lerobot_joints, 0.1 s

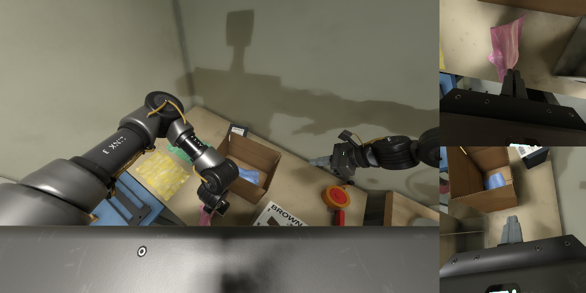R joints 77 87 -94 129 -43 2 67, 389 -364 278, 29 50 -82, 87 -50 0, 0. L joints 78 -11 -120 121 -72 -25 6, 255 20 134, 1 0 -100, -59 -81 0, 3. Torso joints 900. Base. Head 0 56. Camera 122 0 784, 56 0 -83, 0 -100 0
{"right_j1.pos": 76.8, "right_j2.pos": 86.9, "right_j3.pos": -94.5, "right_j4.pos": 128.6, "right_j5.pos": -43.5, "right_j6.pos": 1.6, "right_j7.pos": 67.5, "right_grip.pos": 0, "left_j1.pos": 77.5, "left_j2.pos": -10.9, "left_j3.pos": -120.4, "left_j4.pos": 121.3, "left_j5.pos": -72.2, "left_j6.pos": -25.1, "left_j7.pos": 5.7, "left_grip.pos": 3, "t1.pos": 900.4, "forward.pos": 0.0, "left.pos": 0.0, "turn_left.pos": 0.0, "pan.pos": 0.1, "tilt.pos": 56.0}

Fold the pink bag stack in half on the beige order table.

{"right_j1.pos": 77.0, "right_j2.pos": 87.0, "right_j3.pos": -94.4, "right_j4.pos": 128.7, "right_j5.pos": -43.7, "right_j6.pos": 1.7, "right_j7.pos": 67.6, "right_grip.pos": 0, "left_j1.pos": 85.5, "left_j2.pos": -6.6, "left_j3.pos": -118.3, "left_j4.pos": 128.2, "left_j5.pos": -70.5, "left_j6.pos": -20.3, "left_j7.pos": 6.5, "left_grip.pos": 0, "t1.pos": 898.8, "forward.pos": 0.0, "left.pos": 0.0, "turn_left.pos": 0.0, "pan.pos": 0.2, "tilt.pos": 56.0}
